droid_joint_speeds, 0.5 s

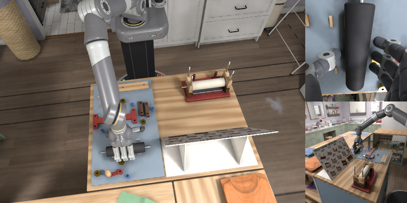R joints 29 57 31 76 -48 59 -7, 739 -120 46, 9 0 -100, 100 -1 9, 60, tips 0 -43 176, 30 41 178, 0 40 178, -30 41 178. Torso joints 806. Base. Camera 1158 -5 1055, -54 4 -84, 13 99 -4

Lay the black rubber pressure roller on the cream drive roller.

[0.00, 0.00, 0.00, 0.00, 0.00, 0.00, 0.00, 0.76, 0.000, 0.025, 0.000, 0.000, -0.024, -0.001, 0.000, -0.025, -0.001, 0.000, -0.025, -0.001, 0.000, 0.000, 0.000, 0.000]
